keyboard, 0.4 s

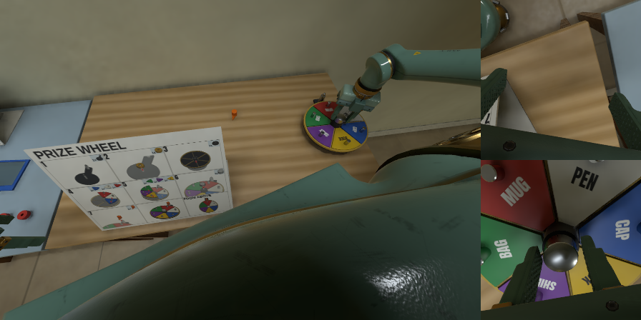R 383 489 411, 0 100 0, 94 0 -33, 43. L -548 441 15, 0 100 0, -91 0 41, 110. Base. Camera 567, 0 90 43, 100 0 0

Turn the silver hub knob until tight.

R> f1 q8 x19
